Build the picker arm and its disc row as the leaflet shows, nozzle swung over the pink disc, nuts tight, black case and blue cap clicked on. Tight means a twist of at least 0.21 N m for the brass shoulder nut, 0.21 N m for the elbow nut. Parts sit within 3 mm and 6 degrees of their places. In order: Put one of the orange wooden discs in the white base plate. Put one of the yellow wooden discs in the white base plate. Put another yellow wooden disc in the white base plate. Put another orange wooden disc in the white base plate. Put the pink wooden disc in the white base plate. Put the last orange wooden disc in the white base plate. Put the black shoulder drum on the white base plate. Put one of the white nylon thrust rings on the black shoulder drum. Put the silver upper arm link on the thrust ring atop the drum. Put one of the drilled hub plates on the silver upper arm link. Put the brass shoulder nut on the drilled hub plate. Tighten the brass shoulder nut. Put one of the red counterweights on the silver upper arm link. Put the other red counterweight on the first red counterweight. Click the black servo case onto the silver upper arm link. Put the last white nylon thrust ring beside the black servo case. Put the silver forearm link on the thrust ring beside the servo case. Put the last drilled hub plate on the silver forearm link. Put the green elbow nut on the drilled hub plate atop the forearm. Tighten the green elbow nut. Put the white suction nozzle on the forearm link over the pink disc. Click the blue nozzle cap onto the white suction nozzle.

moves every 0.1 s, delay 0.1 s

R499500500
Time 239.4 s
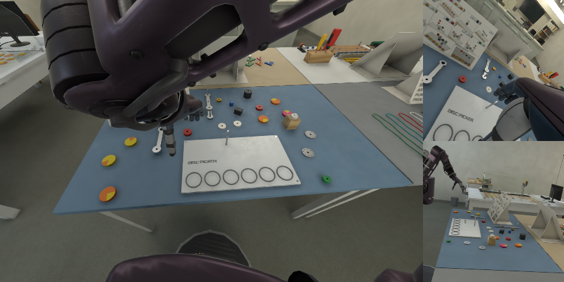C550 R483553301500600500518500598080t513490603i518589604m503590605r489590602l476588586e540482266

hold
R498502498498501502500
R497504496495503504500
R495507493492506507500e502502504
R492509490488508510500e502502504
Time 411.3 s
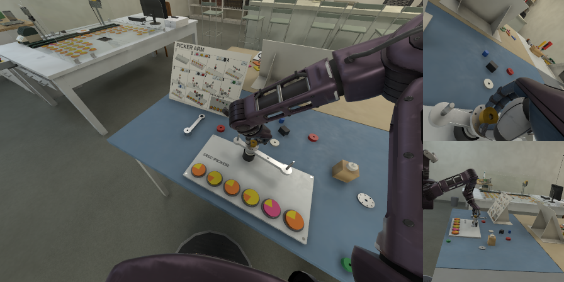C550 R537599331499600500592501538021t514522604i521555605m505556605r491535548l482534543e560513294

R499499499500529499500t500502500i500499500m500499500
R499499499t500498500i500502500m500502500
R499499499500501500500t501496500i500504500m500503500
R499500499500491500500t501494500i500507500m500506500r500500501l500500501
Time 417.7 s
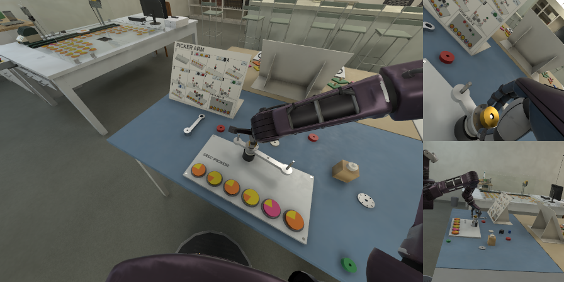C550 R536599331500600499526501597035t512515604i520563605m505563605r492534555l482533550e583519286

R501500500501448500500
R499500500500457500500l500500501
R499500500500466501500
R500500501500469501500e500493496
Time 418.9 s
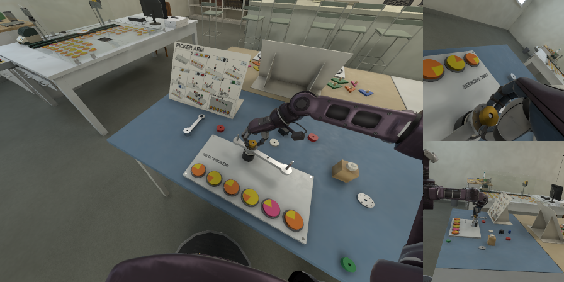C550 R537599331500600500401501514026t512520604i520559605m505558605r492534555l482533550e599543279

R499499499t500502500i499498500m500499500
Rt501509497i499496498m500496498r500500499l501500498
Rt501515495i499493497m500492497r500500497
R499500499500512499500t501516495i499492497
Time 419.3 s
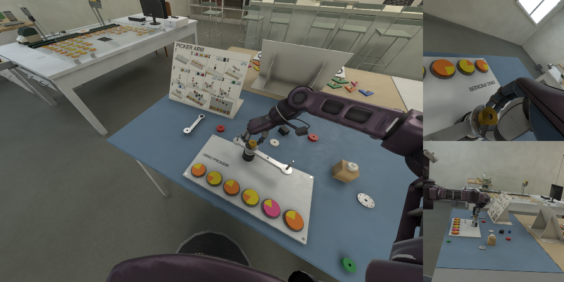C550 R537599331499600500400499501024t513521604i520557606m505557605r492534555l482533550e598545281

R499500499500533499500t502519494i499490497m500492497l500500498e510484486
R499499499501544499500t502520494m499492497r500500498l500500498
R499499499501543500500t504521493i498489497m499491497r499500498e504467487
R499499499500538500500t504524492i497488497m499489496r499500498l500500498
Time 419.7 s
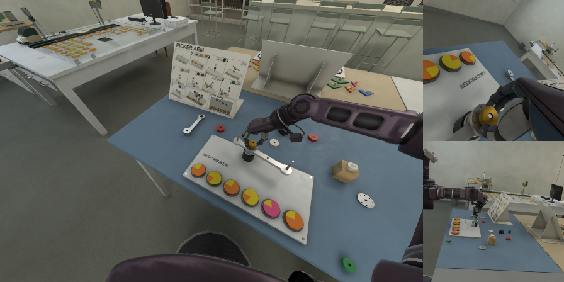C550 R537600331501600500407501536021t511522604i521556605m505556604r492534552l482533547e601540277

R498499499500536500500t505526490i497486496m500488495r500500498e498481496
R498500499500536500500r500501498l500501498e504506497
R499500499500538501500t505524491i498487496m500489496r500501498
R499499500500543500500t506522492i498488496m500490496r500501498l500501498
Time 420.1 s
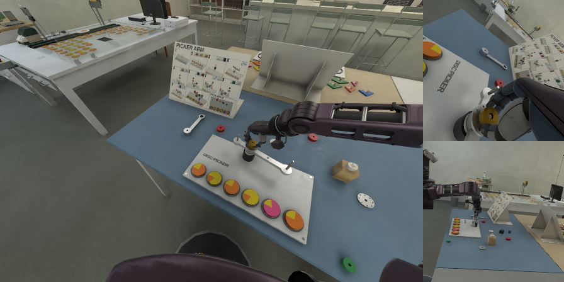C550 R537600331501600500432501574020t511523604i520556605m505555604r492534550l482533546e601533275

R498499500500549500500t506521493m500491496
R498499500501542500500t505520494i499489497m500491497r500501499
R499499500501523500500t505519494l500501499
R499499500m500492497
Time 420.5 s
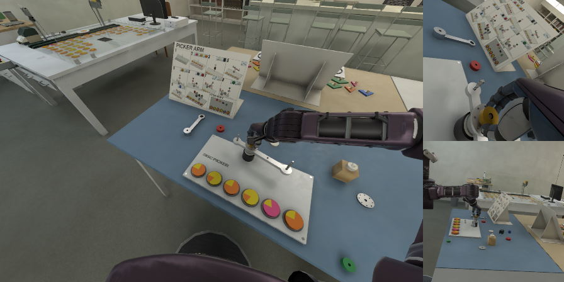C550 R537600331500600500492500600020t510523604i520556605m505556605r492535548l482534543e598537279

Rt507519494i498491497
Rt507518494m500493497
R499499500500504500500t507517495
R498499500500520500500i498491498e485492513
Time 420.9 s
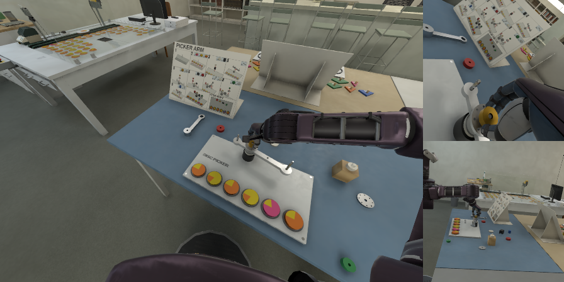C550 R537600331500600500499500600021t511522604i520556605m505556605r492536547l481535543e597537281

R498499500500534499500e472478522
R498499500500528499500
Re489490507
hold
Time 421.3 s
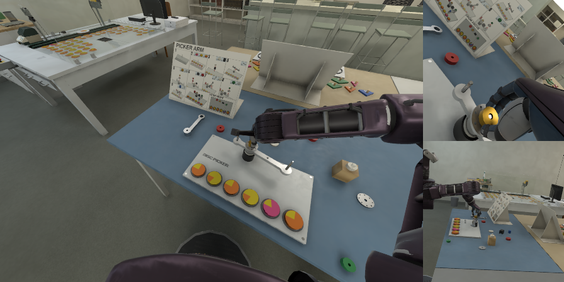C550 R537600331500600500531500595021t510522604i520556605m505556605r492536547l481535543e589532286

Rt509517495i498492497m500493498
hold
R499499500500511500500t509516495m500494498e489491506
R499500500500530500500t509517495e468477516
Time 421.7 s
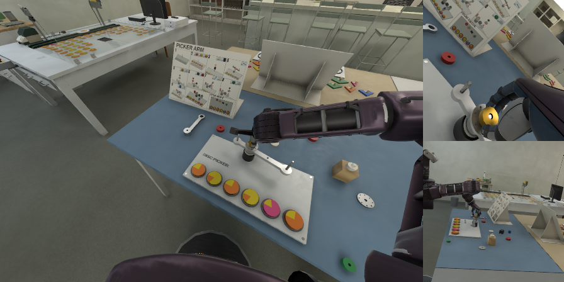C550 R537600331500600500533500594021t510522604i520556605m505556605r492536547l481535543e588531287

R498499500500533499500t509518494i499491497m500493497e462474517
R498499500500520499500t509520494i499490497
R499499500500507500500t510520493m500492497
Rt511521493i498490497m500491497
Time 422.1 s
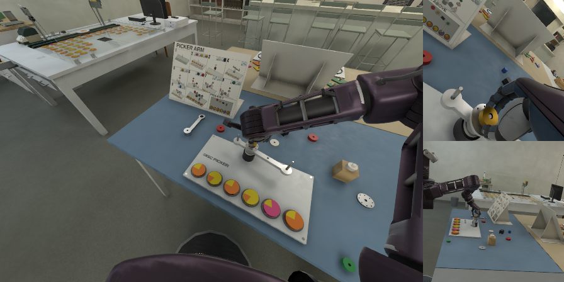C550 R537600331500600500561500579021t509522604i520556605m505556605r492536547l481535543e578523292

Rt512520493
R498499500500504500500e493497502
R498500500500520500500e476486507
R498500500500534500500e459477510
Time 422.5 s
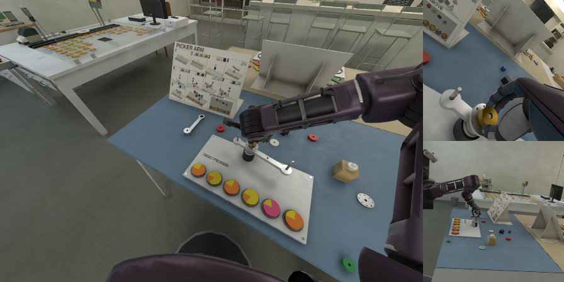C550 R537600331500600500564500577020t509522604i520556605m505556605r492536547l481535543e577523292

R498499500500528499500t512519494m499492497
R498499500500514499500
Rt515519494
R499499500
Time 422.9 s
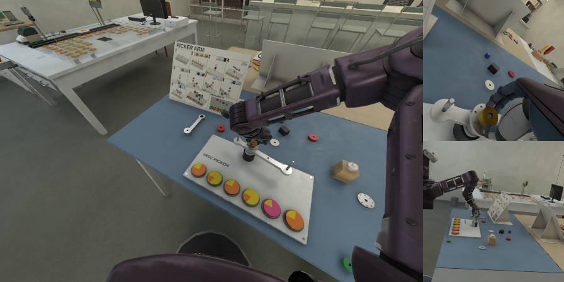C550 R537600331500600500586500552021t508523604i521556605m505556605r492536547l481535543e566517294

hold
R499500500500511500500e486494502
R499500500499529500500e467487504
R498499501500534500500e463487504
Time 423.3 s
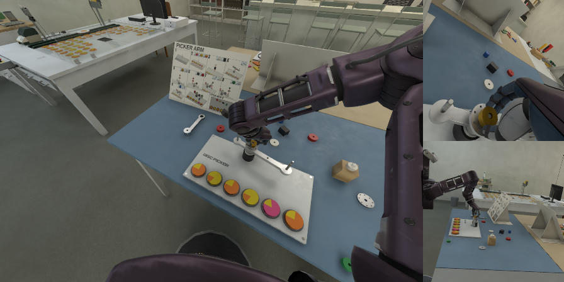C550 R537600331500600500588500547021t508522604i521556605m505556605r492536547l481535543e564516295

R497499503501521500500i498489497m500498499
hold
R499500503t510517494
hold
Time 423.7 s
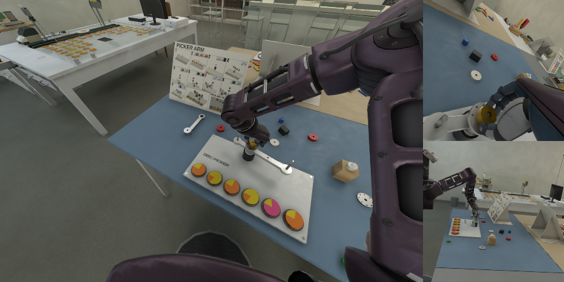C550 R537600331500600500598500519020t514523604i520557605m504554604r492536547l481535543e555513296

Rt506514496i498491497m500497499
R499499503t502505499i499497499m500499500
Rt500499500i500501500m500501500
Rt500497500i501503500m500503500
R499499502t501496500i501505500m500505500
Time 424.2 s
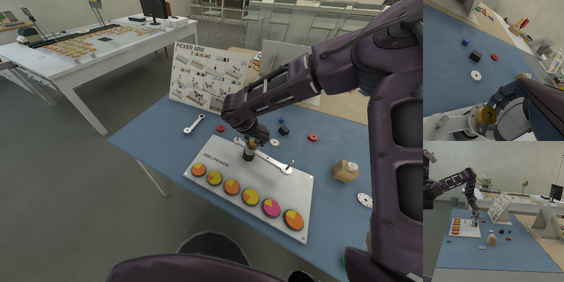C550 R537599331500600500598500518022t513521604i520558605m504555604r492536547l481535543e555513296

Rt500492500i500507500m501509500r500500501l501498502
Ri500504500m501509500r500498505l500499502
Rt499496500m501505501r500499504l500498505
R499500499500488500500t500501500i500499500m500500501l500499503
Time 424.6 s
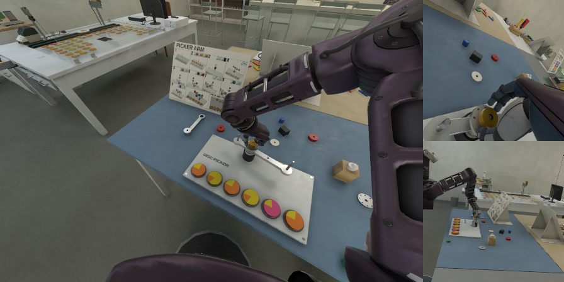C550 R537599331500600500598500518037t513514604i520564605m505564604r492535549l482534544e555513295

R499500499500467500500t500502500r500500502l500500501
R499500499500451500500t500513500i500488500m500489500r500499504l501500503e529494488
R499500498500445500500t500504500i500498500m500498500
R499500498500455500500t501515497i499493499m500493498r500500501l501500501e539504486
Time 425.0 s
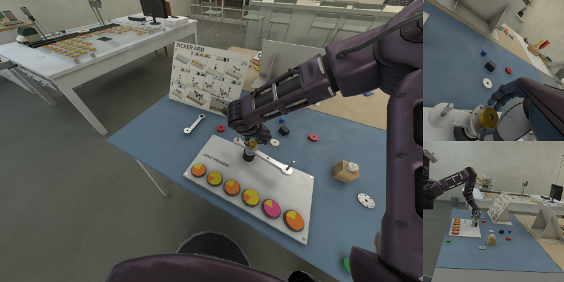C550 R537599331500600500589500546036t513515604i520563605m505564605r492534552l482533547e561511293

R500500499500476500500t499499500i500495500m500494500r500500501l500500501
R499500500t499498500i500498500m500495500
Rt500509498i499496499m500498499r499500500
R498500499500500500500t502525492i498491497m500494496r500500498l500500498
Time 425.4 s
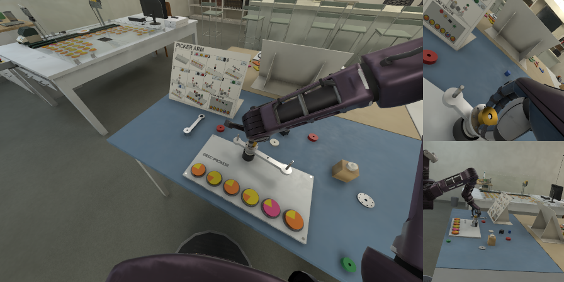C550 R537599331500600500555500583024t514520604i520557606m505556605r492534555l482533549e570512290

Rt504535485i498485495m500487494
R499499500500504500500i498484494m500486494r500500497l501500498
R499499501500523500500t504533485i498482494m500484494l501501498
R499499501500540500500m499484493r500500498
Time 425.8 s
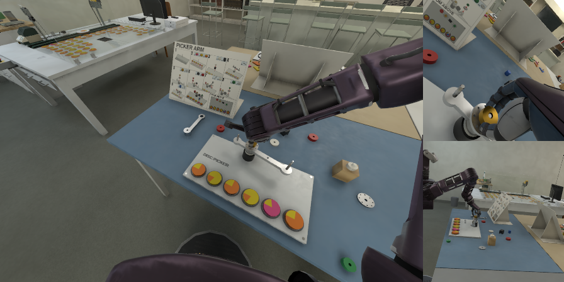C550 R537599331500600500556500583021t513523604i520557605m505556605r492534554l482533548e570512290

R499499500500533500500r500500498l500500498
Rt511531486i497486495m499485493r500500498l500500498
R500499498t514529488i497488496m499486494r500500498
Rt515527489i497489496r500500498l500500498
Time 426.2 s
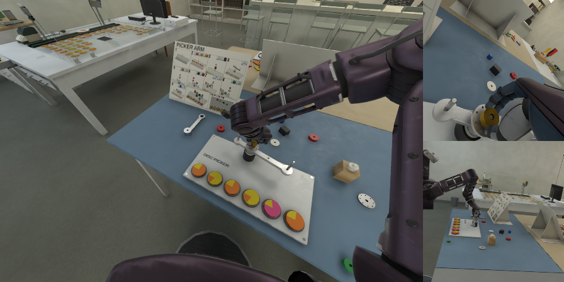C550 R537599331500600500584500555019t505524603i521554605m505557605r492534551l482534546e565514293

Rt515526490i497490497m499487495r500501498
R500499499500511499500t515524491m500488496l500501499e489497503
R500499499500530499500t515524491m500489496r500501499l500501499e473494506
R499499500500534500500t515524491r500501499e470495506
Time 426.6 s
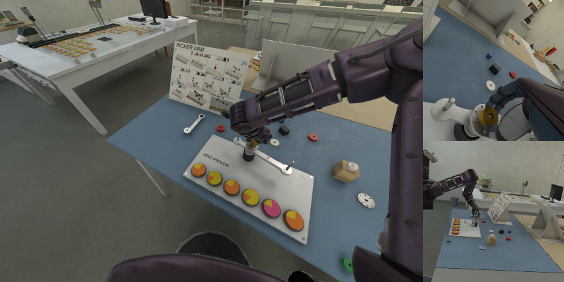C550 R537600331500600500586500551020t507523604i521555605m505556605r492534548l482534544e563514294

R498499500500521500500t516524492l500501499
Rt517523492m499490496
Rt516521492m500494497r499501499
R498500504t515520493i498487496m500497499
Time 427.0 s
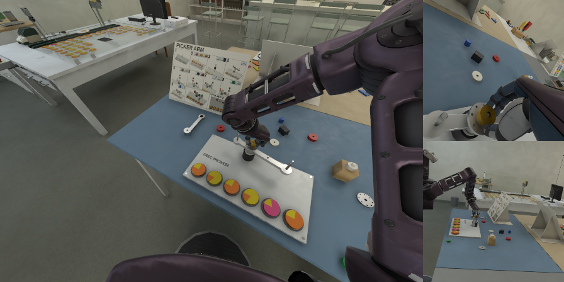C550 R537599331500600500598500522017t508524604i520557606m505552604r492535547l482535543e555513296

Rt511515495i498490497m500498499r500501500
R498499504t504505499i499497499m500499500r501500500
R498498504t500499500i500501500m500501500
Rt501497500i500503500m500503500r500499500
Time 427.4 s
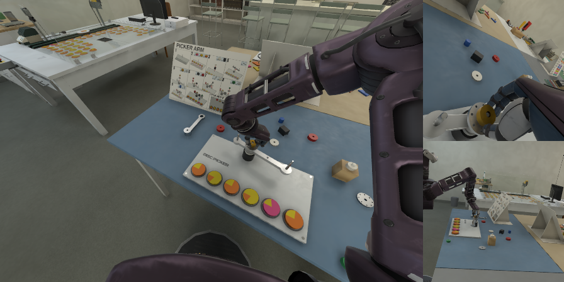C550 R537599331500600500598500522019t508523604i519558606m504553604r492536547l482535542e555513296

R498499503t502495500i500505500m500504500
Rt504491500i500508499m500510500r499500503l500500502
Rt504492501i500505500m501511501r500499503l500499503
Rt503496501i500502500m501510501r500499506l501498505
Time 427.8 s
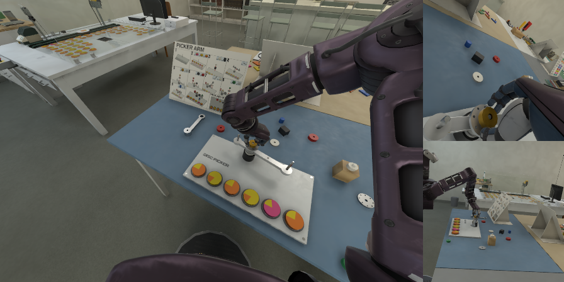C550 R537599331500600500598500522030t509518604i520563605m504559604r492535548l482535543e555512295

Rm501502500l500499503
Rt501501500m500498500r500500504
R499492500l500500501
R498479501r500500502l501499503e495483491
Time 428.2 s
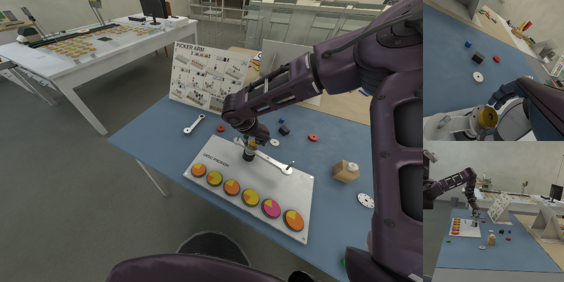C550 R537599331500600500598500522039t512514605i520565605m505566605r492534554l482534547e555513295

R493473510500497500500t500492500i500508500m500508500e487480491
R483477524500493500500l500500501e482491498
R475486535500486500500l500500501
R472493541500478500500
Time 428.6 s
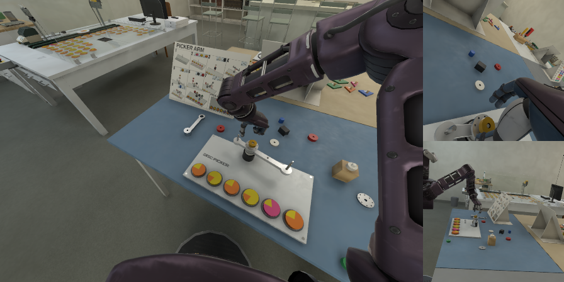C550 R532590338500600500596500528051t512507605i520572605m505571605r492534555l482533550e551507293

R472497542501474500500
R471499543501471500500
R472503542501471500500e495526514
R472509542501471500500e501536517
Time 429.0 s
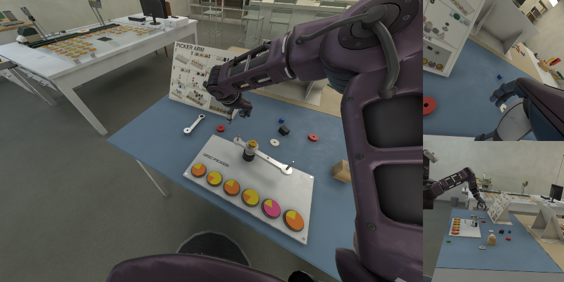C550 R522589353500600499582500557054t512506605i520573605m505573605r492534555l482533550e546513297

R475518539501471500500e504543517
R478529533501471500500e502543514
R483536524501472501500e508543510
R488538515501471501500e515541507
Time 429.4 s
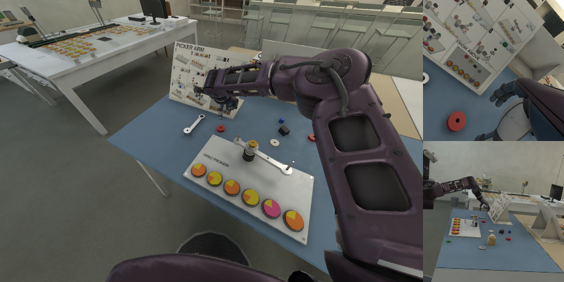C550 R511597370501600499549501587054t512506605i520573605m505573605r492534555l482533550e545529303

R495534508501475500500e517535504
R498528503501481500500
R499518500501488501500
R498509499
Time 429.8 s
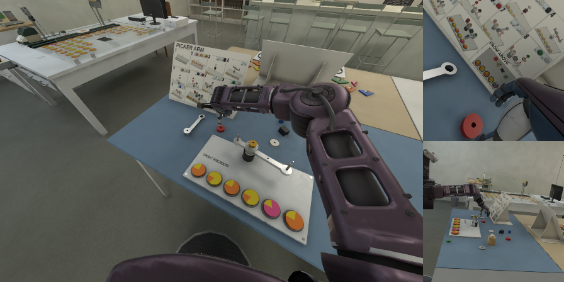C550 R509610373501600499520501598054t512506605i520573605m505573605r492534555l482533550e550543305

hold
hold
R500499499
R500501499
R500510499
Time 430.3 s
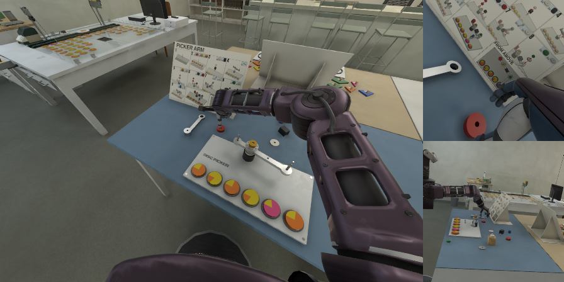C550 R509612373500600500518500598054t512506605i520573605m505573605r492534555l482533550e551544305

R501520499
R500523499
R499520499t500505500i500495500m500495501
R499515499
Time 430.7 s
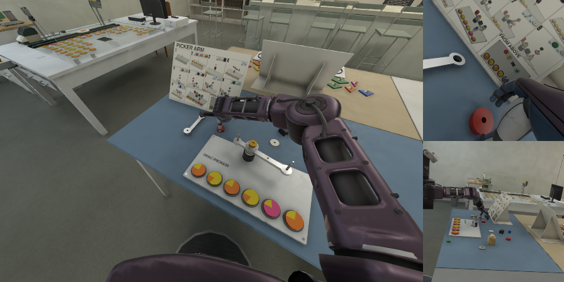C550 R509619373500600499518501598054t512506605i520573605m505573605r492534555l482533550e551549305

R499509499m500495500
R499504499t500504500i500495500m500495500
Rt500504500i500495500m500494500
Rt500504500i500495500m500495500
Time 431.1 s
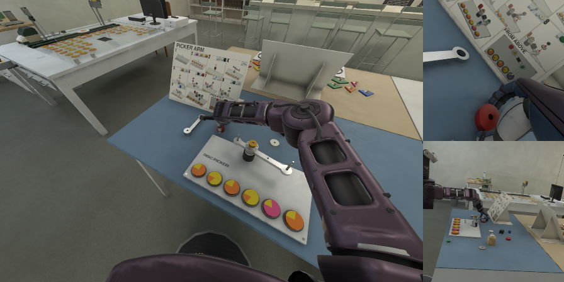C550 R510623373500600500518500598041t512512605i520566605m505566605r492534555l482533550e550552306

Rt500504500i500495500m500494500
Rt500504500i500495500m500494500
Rt500500499i500499500m500499500
Rt501507499i500497500m500497499r500500499l500500499
Rt501515497i500495498m500495497r500500497l500500498
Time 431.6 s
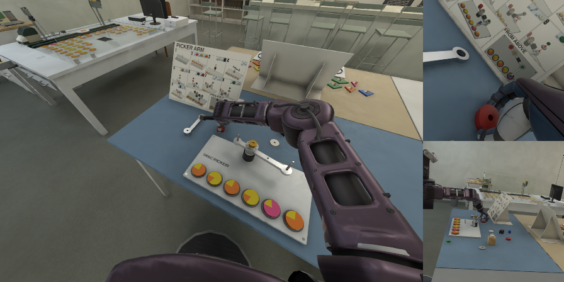C550 R509623373500600500518500598034t512514605i520561606m505560606r492534555l482533550e550552306

R500497499t501520496i499492498m500492497l501500498
R500494499t501518496l501500498
R499488499t501518496i499491498m500490497r500500498l501500498
R499485499r500500498l500500498
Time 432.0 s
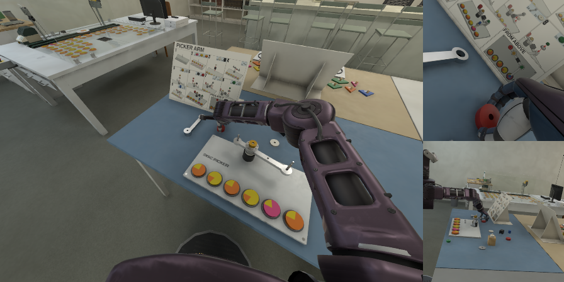C550 R510622373500600500518500598031t513516604i520561605m505561605r492534553l483533548e551551305

R499488499r500500498l500500498
Rr500500498l500500498
hold
Rr500500498l500500498
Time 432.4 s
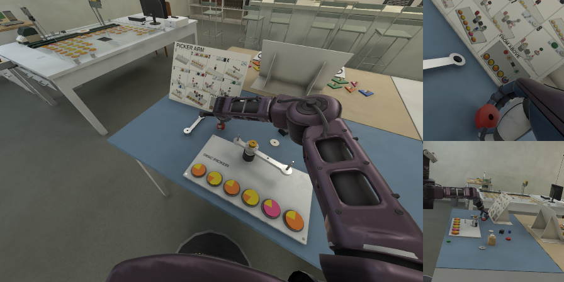C550 R509618373500600500518500598031t513516604i520560605m505560605r492534550l482533546e551549306

hold
R500491499
R500478498r500501499l500501499
R501463496
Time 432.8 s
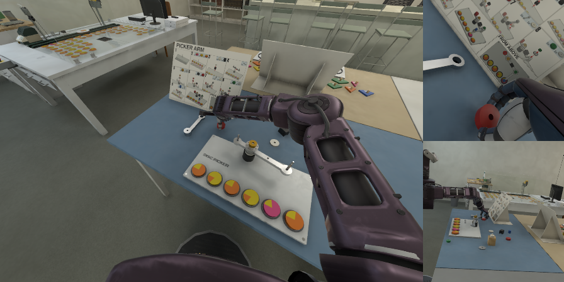C550 R510617373500600500518500598031t513516604i520560605m505560605r492534549l482533544e552548305

R502451493
R505447486e515463492
R509448477r499501499l500501499
R515459465
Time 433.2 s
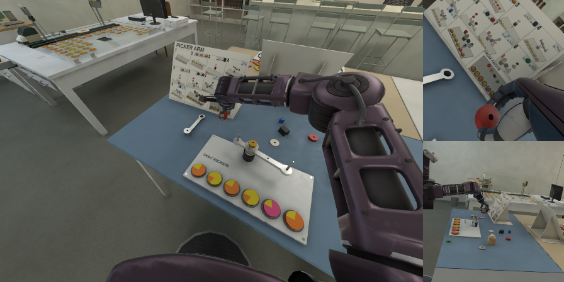C550 R511597369500600500518500598031t513516604i520560605m505560605r492535548l482534543e557537303

R520475455
R522490451
R521499451e533488480
R517506459e527493483
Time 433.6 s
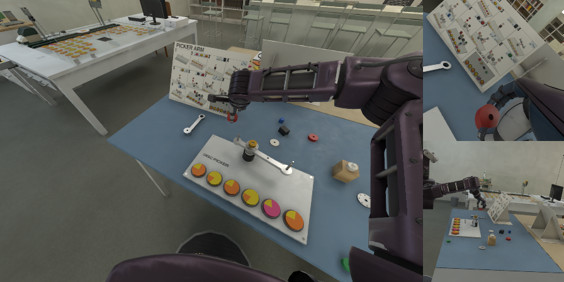C550 R520588352500600501518499598031t513516604i520560605m505560605r491535547l482535542e571526296

R512510470
R507510482
R502506492
hold
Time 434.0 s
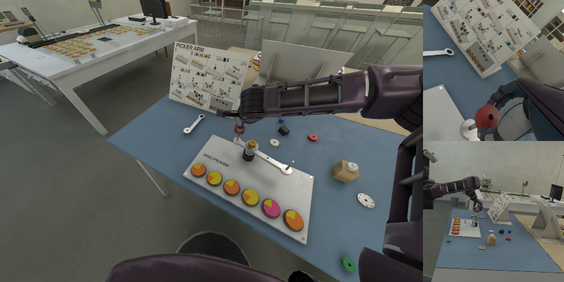C550 R525591341500600500518500598031t513516604i520560605m505560605r491535547l482535542e579525291

hold
R499499499
R499500499
R499504499
R499508499
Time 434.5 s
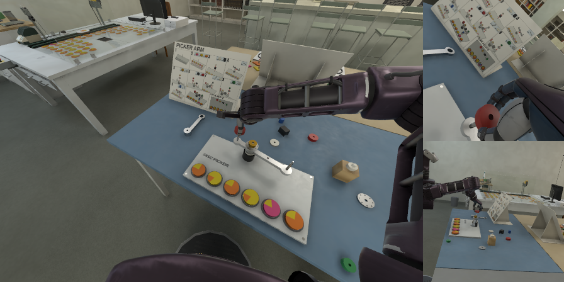C550 R525592341500600500518500598031t513516604i520560605m505560605r491535547l482535542e580525291

R499509499
R499508499
R498506499
R498504499
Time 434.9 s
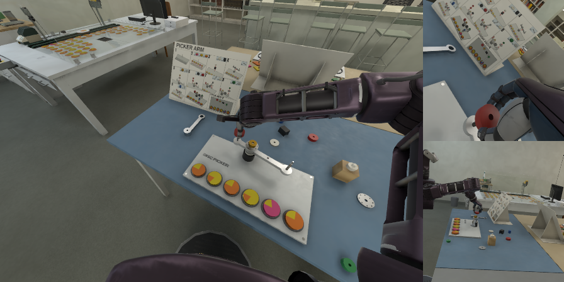C550 R525595341500600500518500598031t513516604i520560605m505560605r491535547l482535542e580528292

R499502499
R499502499
hold
hold
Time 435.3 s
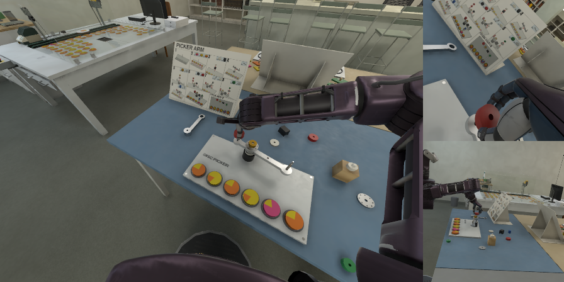C550 R525597341500600500518500598031t513516604i520560605m505560605r491535547l482535542e579529292

hold
R499503499
R499507499
R499513499
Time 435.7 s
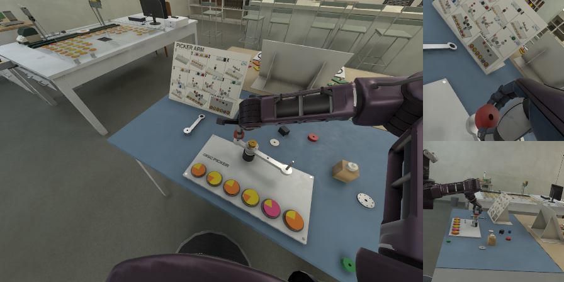C550 R525597341500600500518500598031t513516604i520560605m505560605r491535547l482535542e579529293

R498515499
R498513499e498505503
R499509499t501514497i499494499m500493498
R499505499t500505500i500498500m500498500
